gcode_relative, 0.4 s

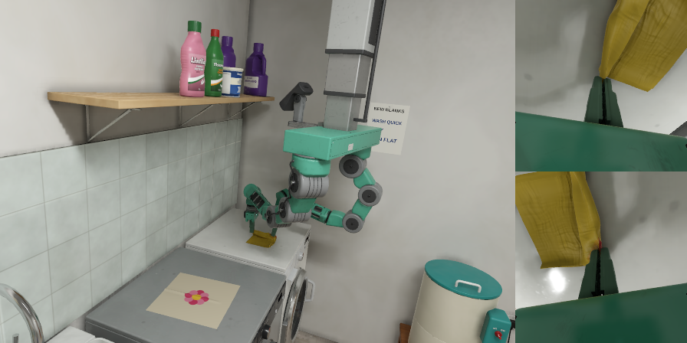R 362 -161 19, 15 7 -99, 36 -93 -1, 3. L 473 -116 18, -7 -2 -100, -36 93 1, 2. Base. Camera -526 1345 841, 55 -80 -25, -81 -58 8

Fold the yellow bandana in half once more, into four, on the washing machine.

T1 G91 G1 X5.2 Y-14.3 Z-11.9 A-0.3 B-0.4 C0.1 S17.8
T2 G91 G1 X5.6 Y-14.2 Z-12.1 A0.0 B-0.1 C0.0 S17.9
